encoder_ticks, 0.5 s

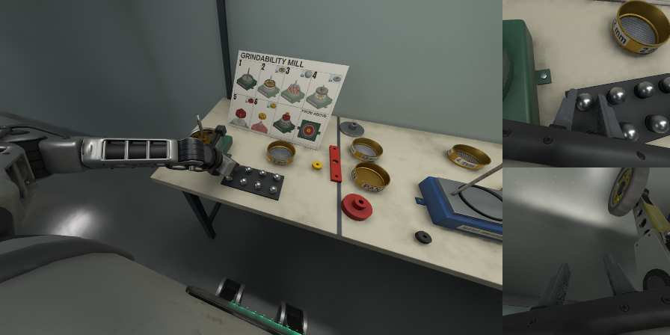R joints -39 15 6 78 -141 33 -55, 94 -328 488, 18 11 -98, -50 87 0, 50. L joints 51 63 -80 118 -147 46 50, 464 207 828, 60 -24 -77, -37 -93 0, 28. Torso joints 403. Base. Camera 113 25 1272, 61 21 -76, 33 -94 0
1607,2222,2111,2931,440,2429,1423,50,2630,2765,1142,3389,373,2574,2613,28,403,0,0,2048

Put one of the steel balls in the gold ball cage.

1608,2222,2111,2931,440,2428,1423,50,2647,2769,1163,3415,395,2628,2637,16,403,0,0,2048
